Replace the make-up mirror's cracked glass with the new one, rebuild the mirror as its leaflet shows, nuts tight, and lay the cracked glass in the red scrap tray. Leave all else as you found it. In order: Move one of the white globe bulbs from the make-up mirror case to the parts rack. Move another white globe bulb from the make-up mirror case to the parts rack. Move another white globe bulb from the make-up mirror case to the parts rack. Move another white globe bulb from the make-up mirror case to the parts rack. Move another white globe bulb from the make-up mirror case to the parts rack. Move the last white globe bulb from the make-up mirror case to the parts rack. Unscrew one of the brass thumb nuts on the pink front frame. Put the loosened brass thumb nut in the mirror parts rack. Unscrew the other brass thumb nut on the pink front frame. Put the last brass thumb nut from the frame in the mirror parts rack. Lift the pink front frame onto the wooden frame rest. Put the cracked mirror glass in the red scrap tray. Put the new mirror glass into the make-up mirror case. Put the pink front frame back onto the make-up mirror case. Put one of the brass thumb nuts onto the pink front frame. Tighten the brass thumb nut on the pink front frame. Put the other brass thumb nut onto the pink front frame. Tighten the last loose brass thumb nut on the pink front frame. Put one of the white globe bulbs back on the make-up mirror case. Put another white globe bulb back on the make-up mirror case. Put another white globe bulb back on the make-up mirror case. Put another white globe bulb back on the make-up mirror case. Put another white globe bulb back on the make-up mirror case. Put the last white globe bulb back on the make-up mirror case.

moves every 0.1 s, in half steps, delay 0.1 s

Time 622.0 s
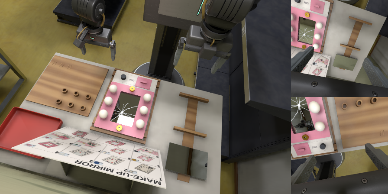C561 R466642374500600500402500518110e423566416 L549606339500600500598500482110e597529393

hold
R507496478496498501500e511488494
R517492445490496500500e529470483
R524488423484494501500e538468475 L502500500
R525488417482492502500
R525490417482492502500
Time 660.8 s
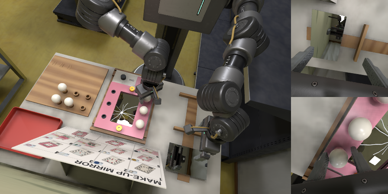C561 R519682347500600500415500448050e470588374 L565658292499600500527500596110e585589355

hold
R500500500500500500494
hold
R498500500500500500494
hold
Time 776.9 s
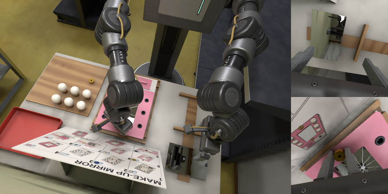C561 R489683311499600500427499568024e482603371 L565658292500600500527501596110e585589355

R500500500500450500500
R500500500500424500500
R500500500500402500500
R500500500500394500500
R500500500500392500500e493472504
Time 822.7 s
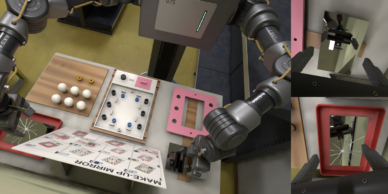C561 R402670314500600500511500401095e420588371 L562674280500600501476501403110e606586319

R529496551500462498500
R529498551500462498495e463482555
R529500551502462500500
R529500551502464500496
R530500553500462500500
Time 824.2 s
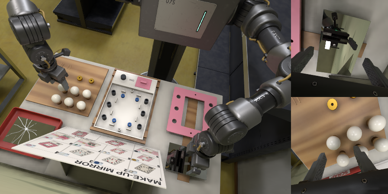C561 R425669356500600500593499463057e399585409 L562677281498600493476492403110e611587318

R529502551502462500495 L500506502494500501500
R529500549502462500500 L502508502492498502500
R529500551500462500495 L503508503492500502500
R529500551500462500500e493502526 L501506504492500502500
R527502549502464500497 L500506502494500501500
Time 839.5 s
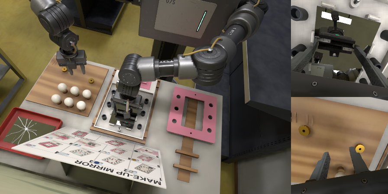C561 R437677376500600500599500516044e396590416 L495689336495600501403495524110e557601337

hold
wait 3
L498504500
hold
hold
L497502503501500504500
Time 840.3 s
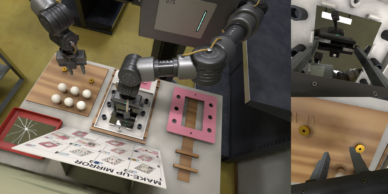C561 R437677376500600500599500516044e396590416 L495689336495600501403495524110e557601337

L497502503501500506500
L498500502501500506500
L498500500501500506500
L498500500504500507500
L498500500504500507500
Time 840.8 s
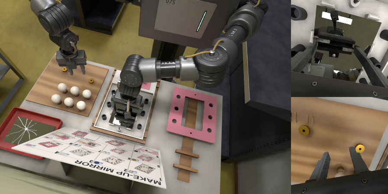C561 R437677376500600500599500516044e396590416 L495689336492600502403492524110e560602335

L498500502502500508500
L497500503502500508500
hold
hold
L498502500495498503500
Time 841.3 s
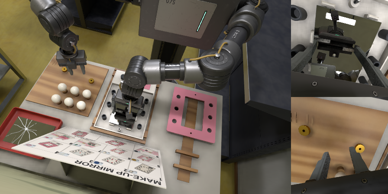C561 R437677376500600500599500516044e396590416 L495689336489599503404488524110e562602333

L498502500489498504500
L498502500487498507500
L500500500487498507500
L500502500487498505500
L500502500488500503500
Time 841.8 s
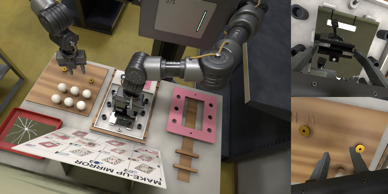C561 R437677376500600500599500516044e396590417 L495688336486599492403488523110e562601333

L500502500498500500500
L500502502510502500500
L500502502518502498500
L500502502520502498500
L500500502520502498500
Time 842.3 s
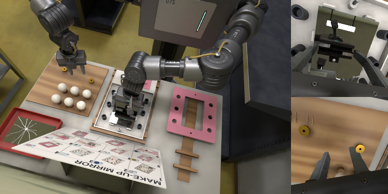C561 R437677376500600500599500516044e396590417 L495689336488599497403489523110e562602333

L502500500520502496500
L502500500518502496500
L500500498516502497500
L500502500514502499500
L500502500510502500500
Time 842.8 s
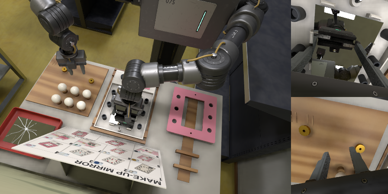C561 R437677376500600500599500516044e396590417 L495688337492599514403489523110e560603335

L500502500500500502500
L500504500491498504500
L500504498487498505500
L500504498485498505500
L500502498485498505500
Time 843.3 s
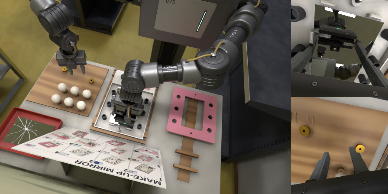C561 R437677376500600500599500516044e396590416 L495689337492599510403489524110e561603334

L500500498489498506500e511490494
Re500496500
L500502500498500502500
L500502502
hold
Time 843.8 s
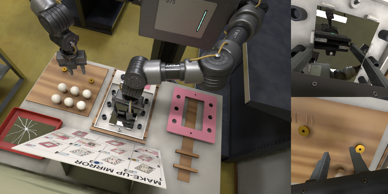C561 R437677376500600500599500516044e396590416 L495688336489599503403488523110e562602333

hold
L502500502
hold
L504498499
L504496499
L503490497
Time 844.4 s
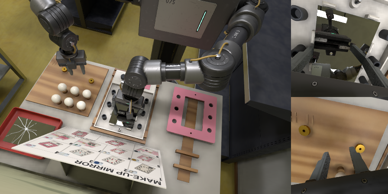C561 R437677376500600500599500516044e396590416 L496688336489599503404488524110e563602333

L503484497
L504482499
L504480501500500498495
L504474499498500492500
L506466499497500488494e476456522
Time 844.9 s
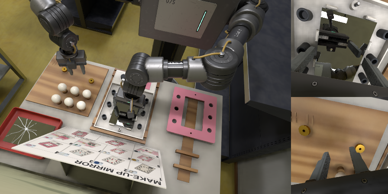C561 R437677376500600500599500516044e396590416 L497683336491600502403490524105e562598333

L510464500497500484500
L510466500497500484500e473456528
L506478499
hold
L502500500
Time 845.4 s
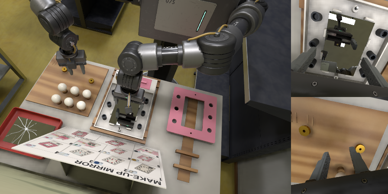C561 R437677376500600500599500516044e396590416 L499676336500600500403500523100e558589338

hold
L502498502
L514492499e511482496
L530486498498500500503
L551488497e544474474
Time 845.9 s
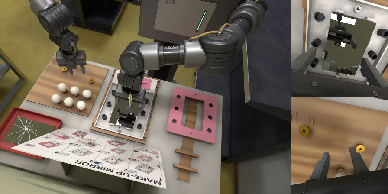C561 R436677376500600500599500516044e396590416 L502675335500600500403500524100e561586337

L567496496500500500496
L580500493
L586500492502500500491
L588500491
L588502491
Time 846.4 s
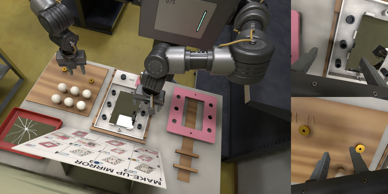C561 R437677376500600500599500516044e396590416 L523674334500600500403500524094e580583326

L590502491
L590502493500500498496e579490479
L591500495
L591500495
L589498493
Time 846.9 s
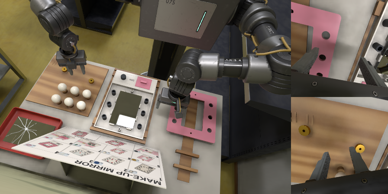C561 R437677376500600500599500516044e396590417 L547675332500600499403501524090e602582320

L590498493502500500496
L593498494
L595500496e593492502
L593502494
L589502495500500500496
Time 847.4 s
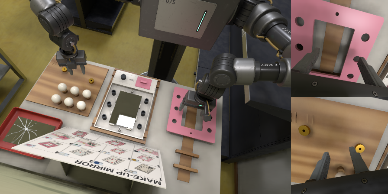C561 R437677376500600500599500516044e396589416 L572674330500600500403500524086e627581320

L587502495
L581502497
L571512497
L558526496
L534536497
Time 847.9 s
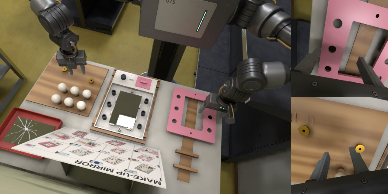C561 R437677376500600500599500516044e396589416 L593677329500600500403500523082e649584325

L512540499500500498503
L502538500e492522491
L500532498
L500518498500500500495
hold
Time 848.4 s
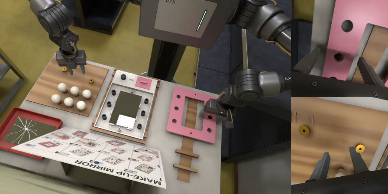C561 R437677376500600500599500516044e396589416 L595686328501600500403501524085e649591323

hold
L498498500500500500505
hold
L500500500
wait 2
L500500502500500500460
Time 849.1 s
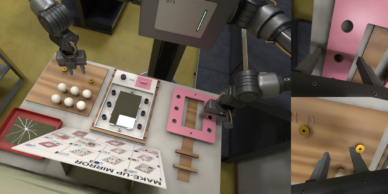C561 R437677376500600500599500516044e396589416 L594686328501600500403501524080e648591323

L500500502500500500460
L500500500500500500460
L500500500500500500460
L500500500500500500460
L500500500500500500490
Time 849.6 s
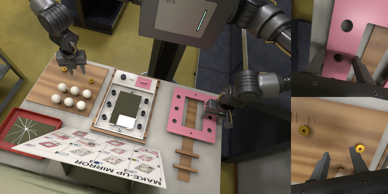C561 R437677376500600500599500516044e396589416 L594686329501600500403501524059e649591323

L500500500500500500490
L500500500500500500490
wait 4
L502476502
L500454502
L478450503
L454456504
L433474504
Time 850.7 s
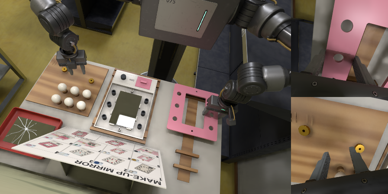C561 R437677376500600500599500516044e396589416 L590677329501600500403501524059e645584323

L421488505e423486484
L417496506
L419496503
L421500503
L419502505
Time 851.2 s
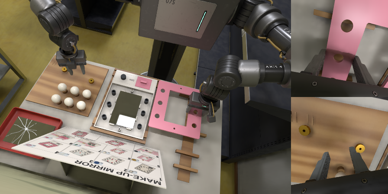C561 R437677376500600500599500516044e396590416 L568676330502600500403501523059e622582319

L419500503e422498499
L419496503
L421496503
L422496500
L422496499
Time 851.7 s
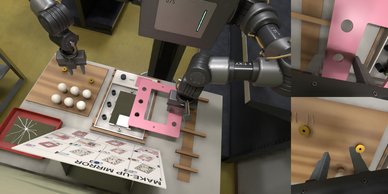C561 R437677376500600500599500516044e396589416 L547675331502600500403501524059e601582320

L422498500
L421498503
L419496503
L423496504
L429500503e438500526
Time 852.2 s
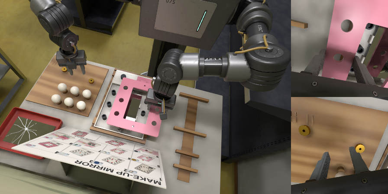C561 R437677376500600500599500516044e396589416 L525675331502600500403501524059e581584325

L443508502
L455516500
L475526499
L492528500
L500518500
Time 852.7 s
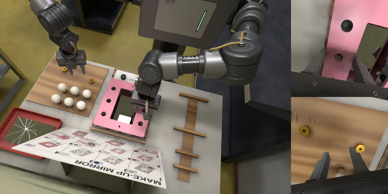C561 R437677376500600500599500516044e396590416 L515680331501600500403501524059e571588329

hold
hold
hold
L498500500
L498502500
L498502502500500502500
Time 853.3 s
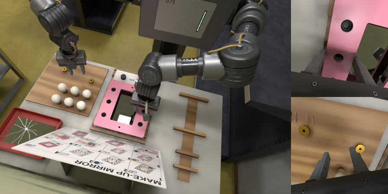C561 R437677376500600500599500516044e396590416 L515682331501600500403501524059e571589329

L500502502
L500502500
L500502500
L500502502
hold
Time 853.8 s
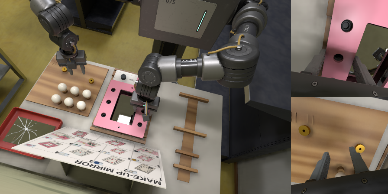C561 R437677376500600500599500516044e396590416 L515682331501600500403501524059e571590329

hold
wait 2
L502500500
L502502500
L500504500
L500504500
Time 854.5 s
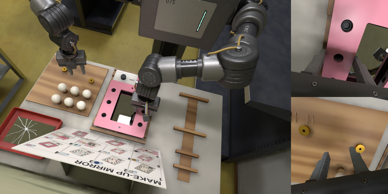C561 R437677376500600500599500516044e396590416 L515683331501600500403501524059e571590329

hold
L502502502
L502504502
L500506500
L500504498
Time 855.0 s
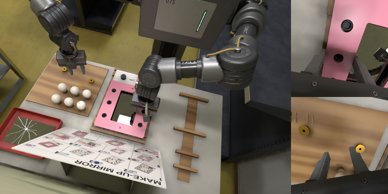C561 R437677376500600500599500516044e396590416 L515685332501600500403501524059e571591329

L500502500
L500502500
L500504500
L498504500
L498502502
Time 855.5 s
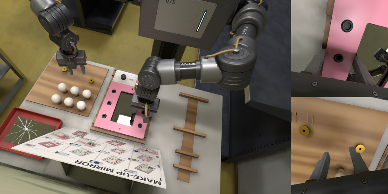C561 R437677376500600500599500516044e396590416 L515686331501600500403501524059e571592329

L500502502
hold
hold
L500502500500500500515
hold
hold
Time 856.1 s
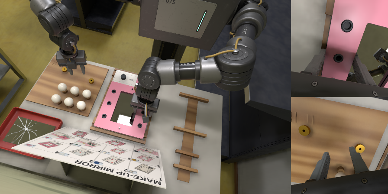C561 R437677376500600500599500516044e396590416 L515687332501600500403501524059e571592329

hold
hold
hold
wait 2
L500478500
L502456500
